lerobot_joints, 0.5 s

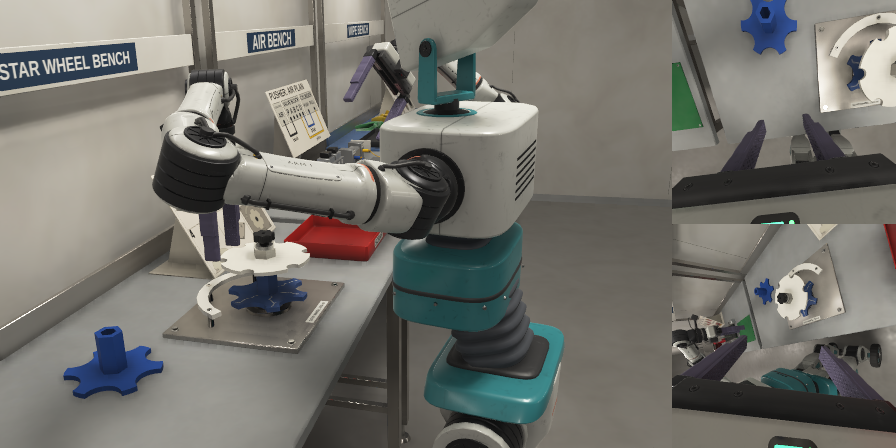R joints 68 84 -25 108 -43 96 -117, 339 -282 409, 16 71 -69, -29 -63 -72, 128. L joints 116 55 -93 115 -69 100 -109, 382 236 267, 0 0 -100, 17 -99 0, 66. Torso joints 376. Base. Camera -247 1072 629, 42 -85 -31, -90 -44 -3
{"right_j1.pos": 68.0, "right_j2.pos": 84.4, "right_j3.pos": -24.6, "right_j4.pos": 107.8, "right_j5.pos": -42.5, "right_j6.pos": 96.2, "right_j7.pos": -116.9, "right_grip.pos": 100, "left_j1.pos": 116.1, "left_j2.pos": 55.2, "left_j3.pos": -93.0, "left_j4.pos": 114.9, "left_j5.pos": -68.7, "left_j6.pos": 100.5, "left_j7.pos": -109.2, "left_grip.pos": 51, "t1.pos": 376.1, "forward.pos": 0.0, "left.pos": 0.0, "turn_left.pos": 0.0}

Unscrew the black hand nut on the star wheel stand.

{"right_j1.pos": 97.3, "right_j2.pos": 68.2, "right_j3.pos": -45.4, "right_j4.pos": 102.9, "right_j5.pos": -51.1, "right_j6.pos": 90.8, "right_j7.pos": -96.5, "right_grip.pos": 100, "left_j1.pos": 116.3, "left_j2.pos": 55.1, "left_j3.pos": -92.9, "left_j4.pos": 114.6, "left_j5.pos": -68.5, "left_j6.pos": 100.7, "left_j7.pos": -109.4, "left_grip.pos": 51, "t1.pos": 373.5, "forward.pos": -0.1, "left.pos": 0.0, "turn_left.pos": 0.0}
